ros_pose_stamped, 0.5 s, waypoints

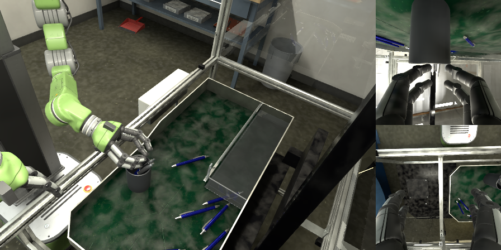R 572 -276 1108, 0 0 -100, 0 100 0, 126, tips 18 -74 147, 18 74 147, -18 74 147, -18 -74 147. L 586 54 958, 91 24 -34, -26 97 0, 26, tips 18 21 147, 18 -21 147, -18 -20 147, -18 20 146. Camera 906 -329 1593, -32 63 -71, 83 54 11
right_pose: {position: {x: 0.5725, y: -0.2758, z: 1.1080}, orientation: {x: 0.000, y: -1.000, z: -0.001, w: 0.001}}
right_gripper: {position: 0.1261}
right_thumb: {thumb_x: 0.0184, thumb_y: -0.0738, thumb_z: 0.1467}
right_index: {index_x: 0.0184, index_y: 0.0736, index_z: 0.1467}
right_middle: {middle_x: -0.0184, middle_y: 0.0736, middle_z: 0.1467}
right_ring: {ring_x: -0.0184, ring_y: -0.0736, ring_z: 0.1467}
left_pose: {position: {x: 0.5857, y: 0.0538, z: 0.9580}, orientation: {x: -0.105, y: 0.813, z: 0.076, w: 0.568}}
left_gripper: {position: 0.0262}
left_thumb: {thumb_x: 0.0185, thumb_y: 0.0211, thumb_z: 0.1470}
left_index: {index_x: 0.0184, index_y: -0.0211, index_z: 0.1470}
left_middle: {middle_x: -0.0184, middle_y: -0.0204, middle_z: 0.1468}
left_ring: {ring_x: -0.0184, ring_y: 0.0203, ring_z: 0.1464}

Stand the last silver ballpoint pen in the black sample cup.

right_pose: {position: {x: 0.5724, y: -0.2760, z: 1.1080}, orientation: {x: 0.000, y: -1.000, z: 0.000, w: 0.001}}
left_pose: {position: {x: 0.5846, y: 0.0540, z: 0.9640}, orientation: {x: -0.105, y: 0.813, z: 0.076, w: 0.568}}
left_gripper: {position: 0.0387}
left_thumb: {thumb_x: 0.0185, thumb_y: 0.0297, thumb_z: 0.1470}
left_index: {index_x: 0.0184, index_y: -0.0291, index_z: 0.1470}
left_middle: {middle_x: -0.0184, middle_y: -0.0297, middle_z: 0.1469}
left_ring: {ring_x: -0.0184, ring_y: 0.0296, ring_z: 0.1465}
